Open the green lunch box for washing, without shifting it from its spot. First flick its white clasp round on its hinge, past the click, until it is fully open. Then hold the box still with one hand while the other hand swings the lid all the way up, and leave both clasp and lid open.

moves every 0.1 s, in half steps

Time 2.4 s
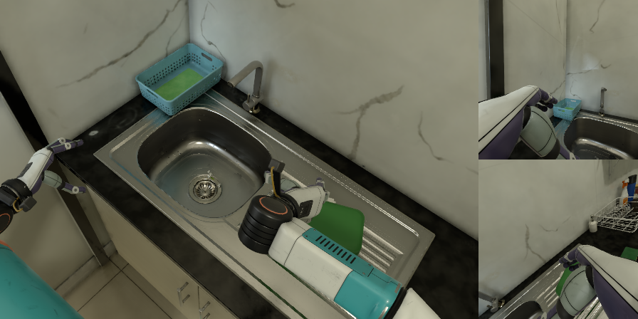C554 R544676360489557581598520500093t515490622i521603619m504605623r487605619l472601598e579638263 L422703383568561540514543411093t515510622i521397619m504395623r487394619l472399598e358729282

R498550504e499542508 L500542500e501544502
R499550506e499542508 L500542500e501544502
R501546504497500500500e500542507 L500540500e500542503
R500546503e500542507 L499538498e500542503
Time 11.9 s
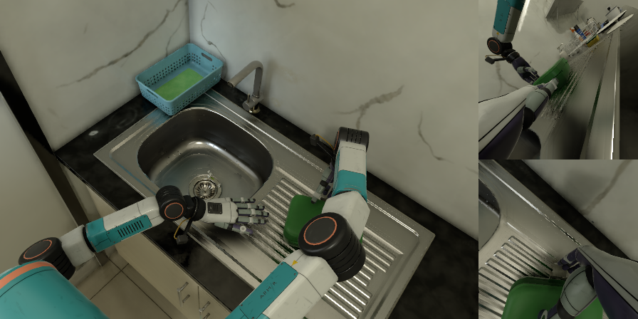C554 R578741391462580454558559556084t515498622i521596621m504597623r488598619l472596601e557672322 L518762374538592503408538493026t555396574i527360592m504350597r483359593l460379580e406735335

hold
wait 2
R501502494 L517506499e517490502
R503504488500500503500 L536512500e532478506
R505506484500498503500 L544512502e542476506
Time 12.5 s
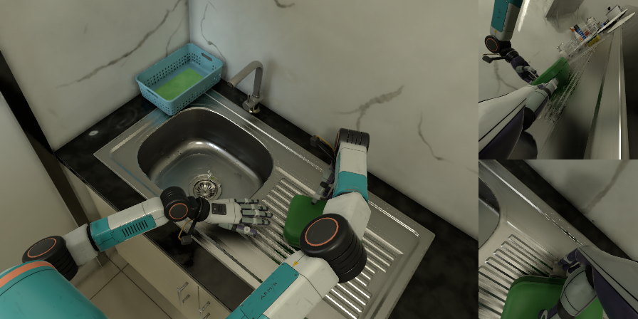C554 R578741389461580454557560556084t515498622i521596621m504597623r488598619l472596601e558672320 L522764374538593503408538493026t555396574i527360592m504350597r483359593l460379580e409733336

R503506485 L542512503e542478503
R502502486 L536510500e536482500
R499502486498500501500 L526504498e526486501
R500502490 L516500498e514488502
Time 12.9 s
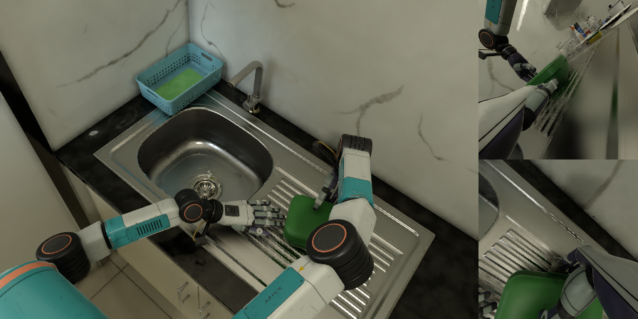C554 R579743386461579453556561556084t515498622i521596621m504597623r488598619l472596601e560671318 L530766374538593503408538493026t555396574i527360592m504350597r483359593l460379580e417729336

R500498493 L510498497e510488503
R501490494 L506498498m500499499e505490504
R502482496 Lm500499499e501490504
R500478497 Lm500499500
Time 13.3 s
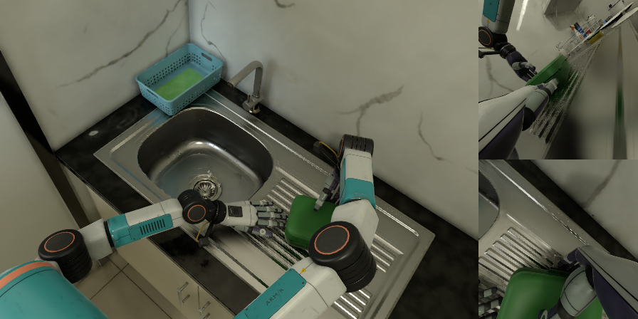C554 R579741385461579453556561556084t515498622i521596621m504597623r488599619l472596601e561670316 L531766374538593503408538493026t555396574i527360592m504350596r483359593l460379580e418727337

R499472496502500499500 Le499492506
R498466491504500499500r500499500
R497460487507500500500 L502498499
R495458484508500497500 Lm500500499
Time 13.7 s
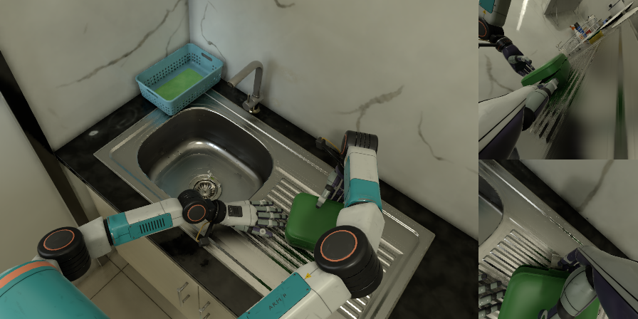C554 R579734384462581456556559558084t515498622i521596621m504597623r488599619l472596601e563667312 L531766374538592503408538493026t555396574i527360592m504350597r483359593l460379580e418726337

R494460482506500498500r500498500 L499496498
R493468485504500499500 L496482501m501500500
R495476486504500499500 L496468501m501500499
R496482488r499499501 L508470497
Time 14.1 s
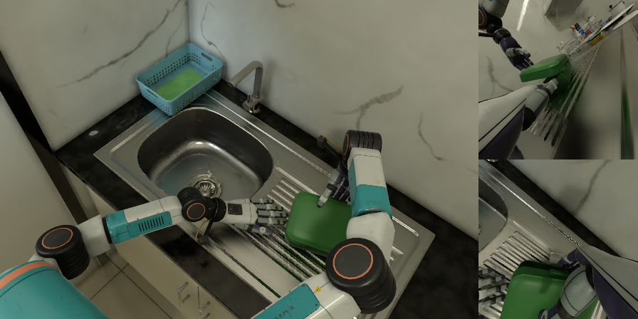C554 R578727381463584459557555561084t515498622i521596621m504597623r488598619l472596601e565663304 L531762374538592503408538493026t555396574i527360592m505350596r483359593l460379580e417724338

R497484490502500499500 L521484491m500501500
R497484490502500499500 L520508493
R495478486504500499500 L506522498
R493468478506500498500 L500516500m500500501
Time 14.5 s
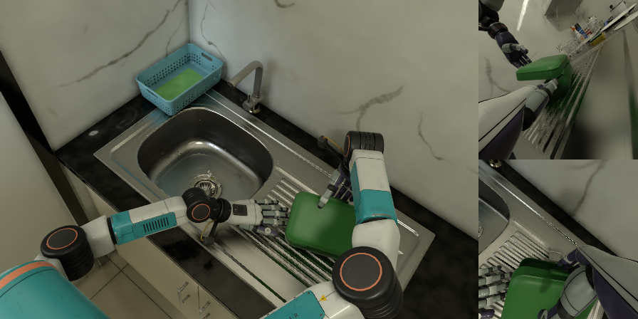C554 R577723378464585461558553562084t515498622i521596621m504597623r487598620l472596601e567662300 L534763373538592503408538493027t555396574i527359591m505349595r483359593l460379580e420724337

R492460466508500497500 Li500502502
R488452451510500497500 L500506500i500502502
R482450441512500496500r501500500 Lm499503504
R479456436512498496500e523512415 L499504498i500503503
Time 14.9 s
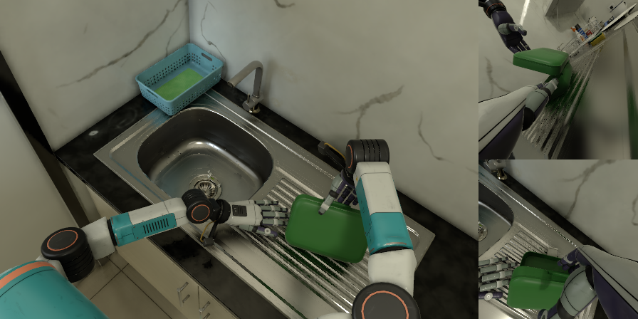C554 R574713368466589469559546566084t515498622i521596621m504597623r487597620l472596601e572662284 L534763373539592503408539493028t555396574i527358590m505348594r483359593l460379580e420725337

R477466434510498497500e507488417 Li500502503
R479474430510500497500e495472411 Lm500504505
R480480425510500497500e491478406 Li500502503
R481490429509500498500 Li500503504
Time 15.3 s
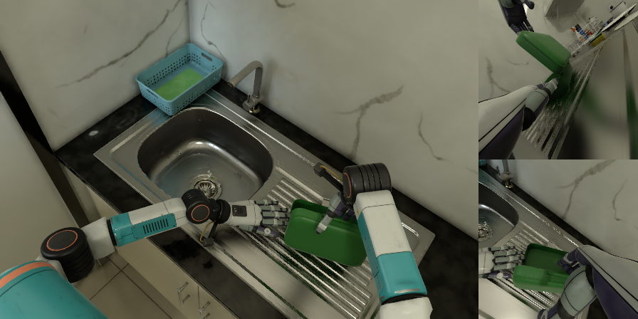C554 R570707353469592477560538571084t515498622i521596621m504597623r488597620l472596601e573659263 L534763373539592503408539493028t555396574i527358590m504348595r483359593l460379580e420725337

R483498442509500498500 Lm500504505
R487500457 Lm500505506
R491502469502500499500 L498506501501500504500i500504504
R495502481 L497506500
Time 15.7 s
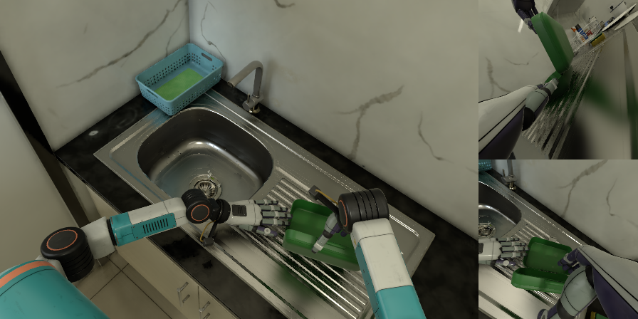C554 R566708343470594482560533572084t515498622i521596621m504597623r488597620l472596601e570657251 L534763373539592503408539493027t555396574i527359591m505349595r483359593l460379580e420725337

R500500490500500500500 Lm499505506
Li499504504m500506506
Li500503503m500506507
Li500502503
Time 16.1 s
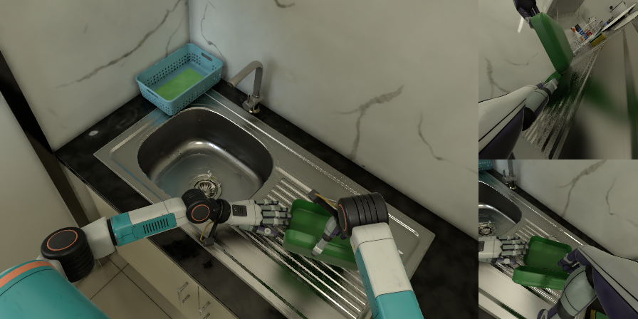C554 R566708342470594482561533572084t515498622i521596621m504597623r488597620l472596601e570657249 L534763373539592503408539493026t555396574i527360591m504350596r483359593l460379580e420725337

hold
hold
R498498507 L496508501i500504505
R499498508 L497506502m501506507
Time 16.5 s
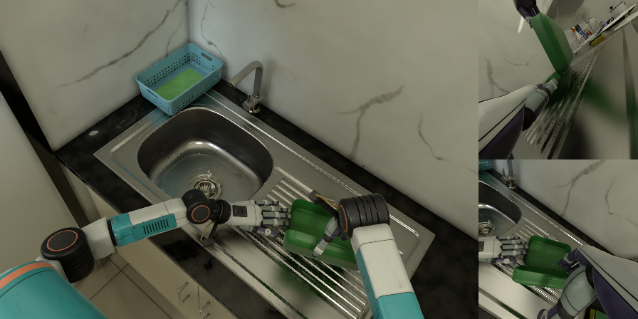C554 R566708342470594482560533572084t515498622i521596621m504597623r488597620l472596601e570657250 L534763373539592504408540493026t555396574i526359591m504350596r483359593l460379580e420725337

R499498506 L497508502
Li500504505
hold
Rt500499500i500501500m500501500r500501500l500501500 L496508501m500505506
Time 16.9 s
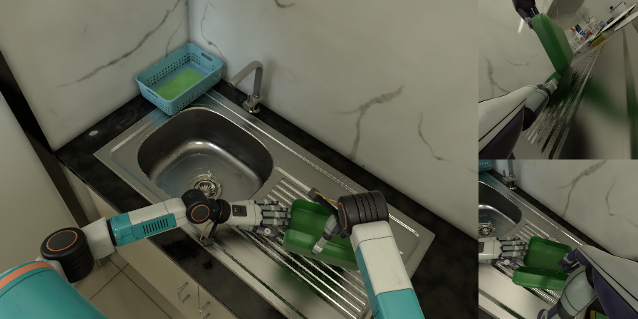C554 R566707343470594482560533572084t515498622i521596621m504597623r488597620l472596601e570657251 L534763373540592504408540493026t555396574i527360592m505350597r483359593l460379580e420725337

R502488503t500496500i500504499m500504500r500505500l500503498 L482500499i500503503
R502470509t500492500i500507498m500508500r500506500l500505497 L463490498m500506506e459484516
R501456514r500504500 L446484499i500503503m500507507e442482519
R504450515r500504499 L435484497i500501501e431486518
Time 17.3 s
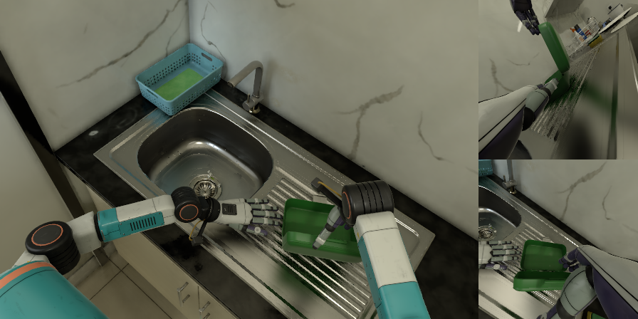C554 R567700345470594482560533572093t515490622i521603619m504605623r488603620l472601599e570656253 L525760373538592504408538493022t555396574i527363595m505356603r483359593l460379580e412723340

R505452516m500501500 L436484496i500498498m500498497e431490512
R504456515 L441486495i500497497m500494494e439494506
R503464510 L452490496e451496502
R503472508 L463494498m500497497e463498501
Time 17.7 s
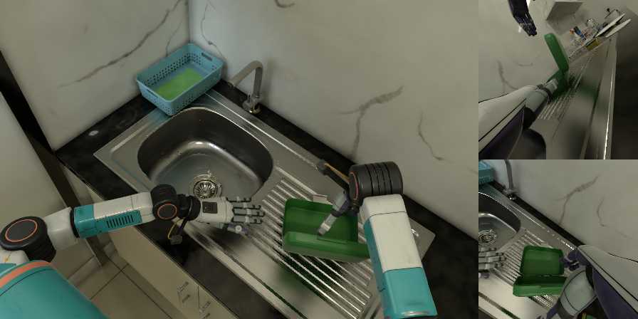C554 R568692348470594482560534572093t515490622i521603619m504605623r488606619l472601599e569654257 L513758372538592504408538493026t555396574i527360592m504351598r483359593l460379580e398721341

R501482504 L478496497e478498501
hold
hold
R502500499
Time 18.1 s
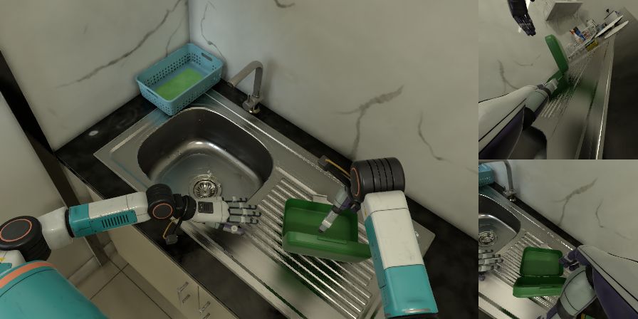C554 R568690349470594482560533572093t515490622i521603619m504605623r488606619l472601599e569653258 L511757372538593503408538493026t555396574i527360592m504350597r483359593l460379580e395721341

hold
hold
R500500497
R501500494
hold
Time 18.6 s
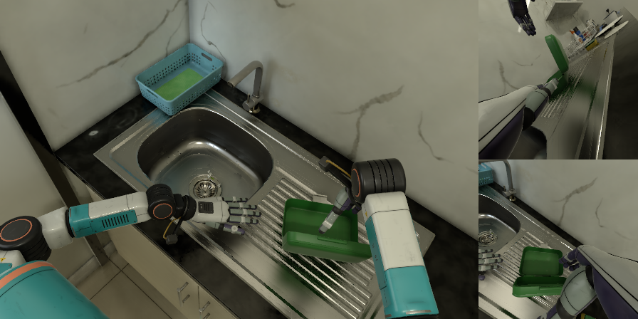C554 R568690348470594482560533572093t515489622i521603619m504605623r488606619l472601599e569653258 L512757372538593503408538493026t555396574i527360592m504350597r483359593l460379580e395721341

R500498497
hold
hold
L515508506
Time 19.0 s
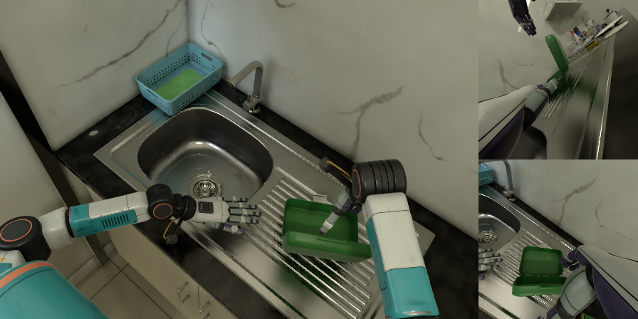C554 R568690348470594482560533572093t515490622i521603619m504605623r488606619l472601599e569653257 L512757372538593503408538493026t555396574i527360592m504350597r483359593l460379580e395721341

L531516514
L544522522
L549526525
L547524519
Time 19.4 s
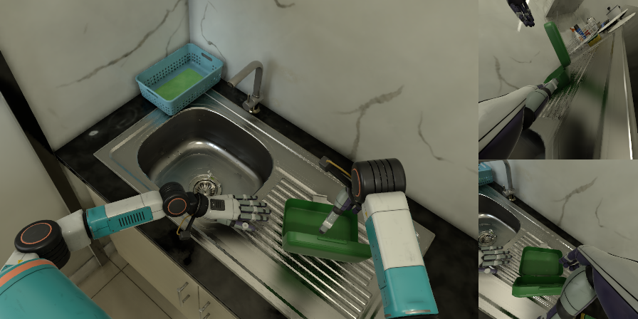C554 R568690348470594482561533572093t515490622i521603619m504605623r488606619l472601599e569653257 L521763376538593503408538493026t555396574i527360592m504350597r483359593l460379580e408725340

R500500497 L541518517e556498490
R497500502 L529514518e544490494
R496500505 L521506514e532492496
L516502508e524496495
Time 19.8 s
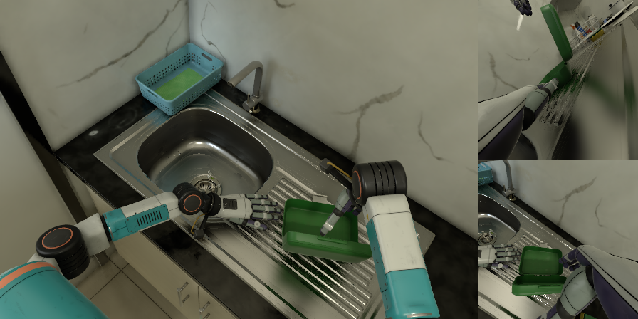C554 R568690348470594482560533572093t515489622i521603619m504605623r488606619l472601599e569653257 L528766379537593503408538493026t555396574i527360592m504350597r483359593l460379580e418724338

R498498501 L514500505e519498495
L513498500
R502498496 L514498499m500500499
L514498502
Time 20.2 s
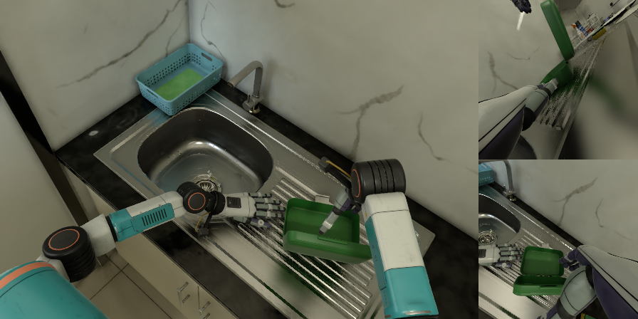C554 R568690348470594482560533572093t515489622i521603619m504605623r488606619l472601599e569653257 L530766381538593503408538493026t555396574i527360592m504351597r483359593l460379580e422723337

L513498500
L508500501m501501501
L506500501m501500501
hold
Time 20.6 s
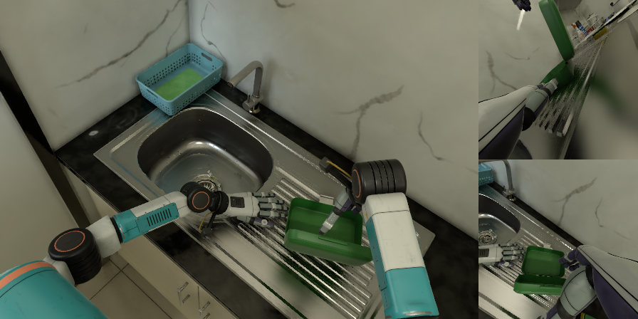C554 R568690348470594482560533572093t515489622i521603619m504605623r488606619l472601599e569653257 L533766381538593503408538493025t555396574i527360592m504351597r483359593l460379580e425723336

hold
Lm500498498
R500500500
hold
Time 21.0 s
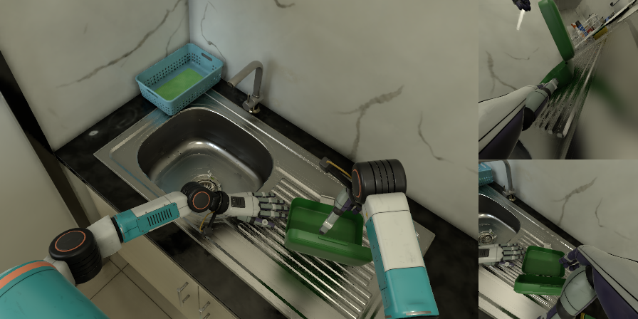C554 R568690348470594482561533572093t515489622i521603619m504605623r488606619l472601599e569653257 L533766381538593503408538493026t555396574i527360592m504350597r483359593l460379580e425723336

Lm501499498
hold
L499498498
hold
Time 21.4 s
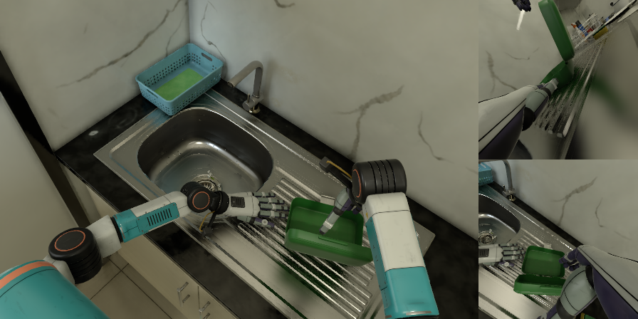C554 R568690348470594482560533572093t515489622i521603619m504605623r488606619l472601599e569654257 L533766381538593503408538493026t555396574i527360592m505349596r483359593l460379580e425723336

hold
Lm500500499
L500498500
L489496499m499500500
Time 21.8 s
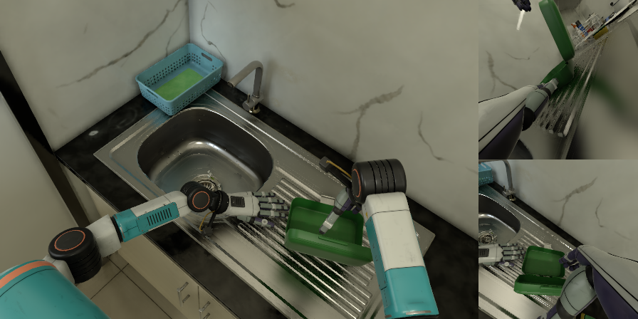C554 R568690348470594482560533572093t515489622i521603619m504605623r488606619l472601599e569654258 L533766381538593503408538493027t555396574i527360592m505349596r483359593l460379580e425723336

L468492497
L444488495
R498498497 L431482492e416492522
L433476491e421486518
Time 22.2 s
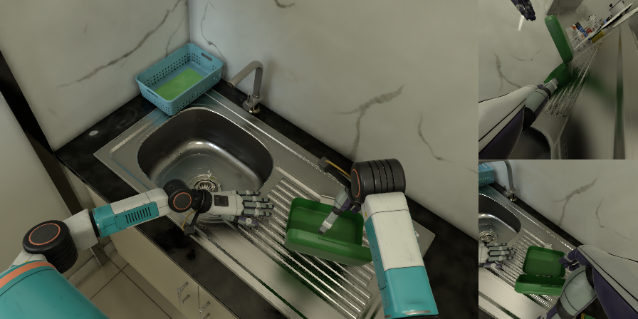C554 R568690348470594482560534573093t515490622i521603619m504605623r488606619l472601599e569653258 L522763380538593504408538493026t555396574i527360592m504349596r483359593l460379580e411723340

L442476497e433486511
L452480499
R500498497 L462482496
L476486495
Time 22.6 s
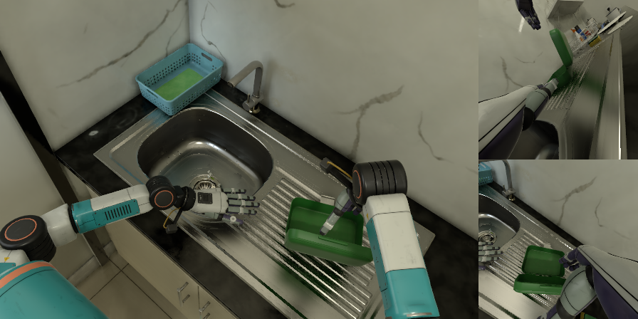C554 R569690347470594482561533572093t515489622i521603619m504605623r488606619l472601599e569654257 L510758379538593504408538493026t555396574i527360592m504349596r483359593l460379580e398720342

L488494501
L494500502
R500500500
R500498497 L498498501
